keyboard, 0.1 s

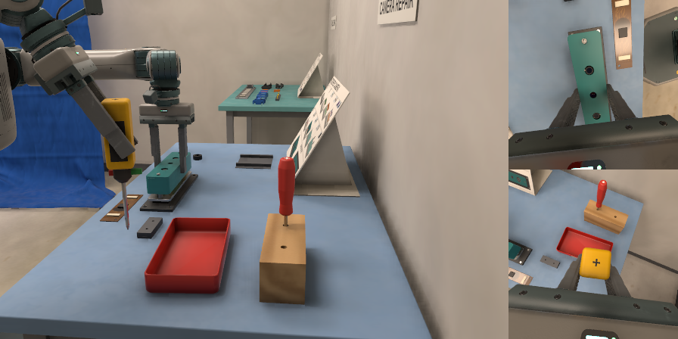R -205 170 687, 51 86 9, 16 0 -99, 42. L -219 333 1099, 0 100 0, -99 0 10, 56. Camera 402, 0 30 96, 100 0 0

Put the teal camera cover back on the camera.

R> x10 L> f1 x10
